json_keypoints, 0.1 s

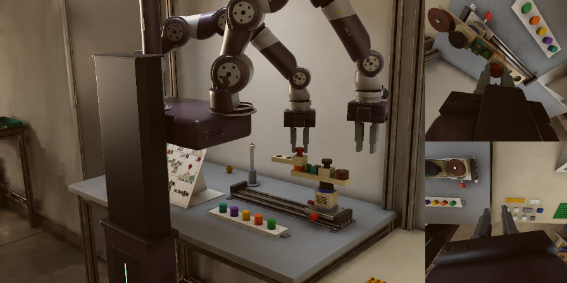R 251 -490 282, 0 0 -100, 22 -98 0, 25. L 323 -230 222, 0 0 -100, -53 85 0, 26. Base. Camera -913 -1080 623, 69 69 -24, 70 -71 -3
{"right": {"points": [250.5, -490.2, 401.9, 245.8, -468.2, 281.9, 255.6, -512.3, 281.9]}, "left": {"points": [322.8, -230.1, 342.3, 311.3, -210.9, 222.2, 335.3, -249.9, 222.4]}, "base": [0.0, 0.0, 0.000]}

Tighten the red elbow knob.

{"right": {"points": [250.1, -490.4, 401.9, 245.5, -468.3, 281.9, 255.3, -512.4, 281.9]}, "left": {"points": [323.3, -230.6, 342.3, 321.7, -220.7, 222.3, 323.3, -240.7, 222.3]}, "base": [-0.1, 0.0, 0.000]}
